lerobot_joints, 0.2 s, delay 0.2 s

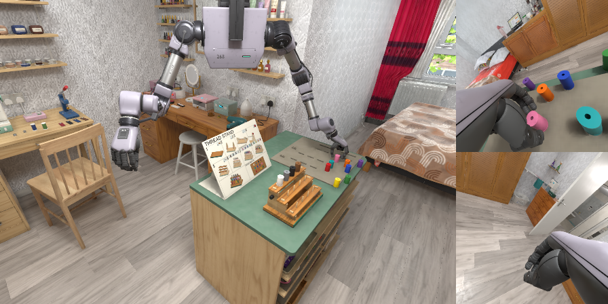R joints 11 25 104 18 -78 14, 529 -409 1057, 0 0 -100, 99 -14 0, 3, tips 15 37 125, 21 56 125, 5 55 125, -12 57 122, -30 57 109. L joints -40 38 66 -22 -24 117, 104 654 789, 0 0 -100, -34 -94 0, 38, tips 15 -20 124, 23 -74 125, 5 -73 125, -11 -40 66, -27 -37 60. Torso joints 783. Base. Camera 1251 -177 1510, -86 11 -49, 12 99 2
{"right_j1.pos": 10.8, "right_j2.pos": 25.0, "right_j3.pos": 104.3, "right_j4.pos": 18.3, "right_j5.pos": -77.8, "right_j6.pos": 13.6, "right_grip.pos": 4, "right_thumb_x.pos": 14.9, "right_thumb_y.pos": 37.4, "right_thumb_z.pos": 124.9, "right_index_x.pos": 21.2, "right_index_y.pos": 56.2, "right_index_z.pos": 125.4, "right_middle_x.pos": 5.0, "right_middle_y.pos": 55.4, "right_middle_z.pos": 124.7, "right_ring_x.pos": -11.6, "right_ring_y.pos": 56.6, "right_ring_z.pos": 121.7, "right_little_x.pos": -30.2, "right_little_y.pos": 57.3, "right_little_z.pos": 109.3, "left_j1.pos": -40.1, "left_j2.pos": 37.6, "left_j3.pos": 65.5, "left_j4.pos": -22.3, "left_j5.pos": -24.4, "left_j6.pos": 116.6, "left_grip.pos": 40, "left_thumb_x.pos": 14.8, "left_thumb_y.pos": -20.0, "left_thumb_z.pos": 124.1, "left_index_x.pos": 22.9, "left_index_y.pos": -73.6, "left_index_z.pos": 125.3, "left_middle_x.pos": 5.0, "left_middle_y.pos": -73.2, "left_middle_z.pos": 124.8, "left_ring_x.pos": -11.3, "left_ring_y.pos": -40.1, "left_ring_z.pos": 66.0, "left_little_x.pos": -27.0, "left_little_y.pos": -37.4, "left_little_z.pos": 59.5, "t1.pos": 783.5, "forward.pos": 0.0, "left.pos": 0.0, "turn_left.pos": 0.0}

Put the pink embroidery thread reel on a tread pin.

{"right_j1.pos": 10.8, "right_j2.pos": 25.0, "right_j3.pos": 104.3, "right_j4.pos": 18.3, "right_j5.pos": -77.8, "right_j6.pos": 13.6, "right_grip.pos": 4, "right_thumb_x.pos": 14.3, "right_thumb_y.pos": 38.0, "right_thumb_z.pos": 124.1, "right_index_x.pos": 21.1, "right_index_y.pos": 56.2, "right_index_z.pos": 125.4, "right_middle_x.pos": 5.0, "right_middle_y.pos": 56.0, "right_middle_z.pos": 125.3, "right_ring_x.pos": -11.8, "right_ring_y.pos": 56.5, "right_ring_z.pos": 121.8, "right_little_x.pos": -30.4, "right_little_y.pos": 57.2, "right_little_z.pos": 109.3, "left_j1.pos": -40.1, "left_j2.pos": 37.6, "left_j3.pos": 65.5, "left_j4.pos": -22.3, "left_j5.pos": -24.4, "left_j6.pos": 116.6, "left_grip.pos": 29, "left_thumb_x.pos": 14.8, "left_thumb_y.pos": -25.0, "left_thumb_z.pos": 124.1, "left_index_x.pos": 22.7, "left_index_y.pos": -67.2, "left_index_z.pos": 125.3, "left_middle_x.pos": 5.0, "left_middle_y.pos": -67.6, "left_middle_z.pos": 124.8, "left_ring_x.pos": -11.4, "left_ring_y.pos": -40.3, "left_ring_z.pos": 65.3, "left_little_x.pos": -27.0, "left_little_y.pos": -37.4, "left_little_z.pos": 59.6, "t1.pos": 783.4, "forward.pos": 0.0, "left.pos": 0.1, "turn_left.pos": 0.0}
